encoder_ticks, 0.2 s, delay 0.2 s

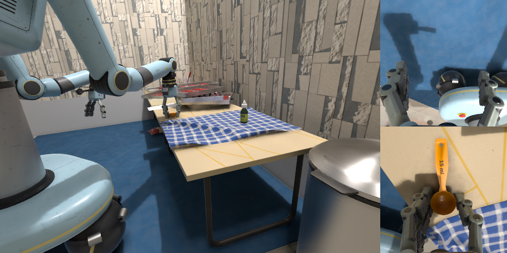R joints 40 -7 82 -6 -99 -25, 569 -191 342, 1 1 -100, 44 -90 0, 37. L joints 32 0 91 0 -114 0, 466 241 332, -24 0 -97, 0 -100 0, 104. Torso joints 65. Camera -158 -704 582, 82 47 -32, 48 -88 -7
2504,1971,2986,1979,919,1766,37,2409,2049,3083,2050,753,2048,104,65

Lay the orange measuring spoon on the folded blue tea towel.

2504,1971,2983,1979,922,1766,34,2410,2049,3083,2050,753,2048,104,65
